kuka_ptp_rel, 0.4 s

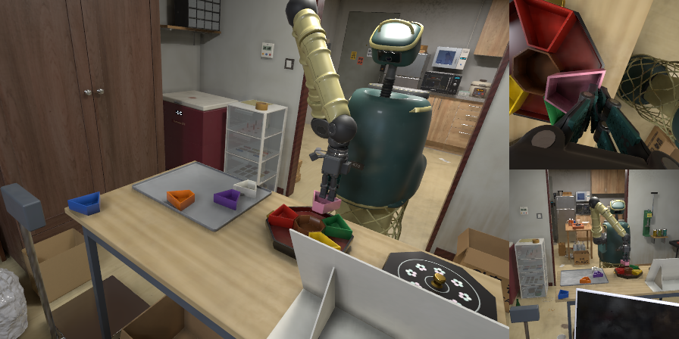R joints 151 9 41 126 -39 -43 -30, 513 24 108, -1 0 -100, -100 -8 1, 2. Torso joints 530. Camera 1378 352 565, -73 -55 -40, -63 77 9

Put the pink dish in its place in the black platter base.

PTP_REL {A1 -0.55, A2 -0.67, A3 -0.46, A4 0.20, A5 -0.46, A6 1.13, A7 0.36}
GRIP(0.0)
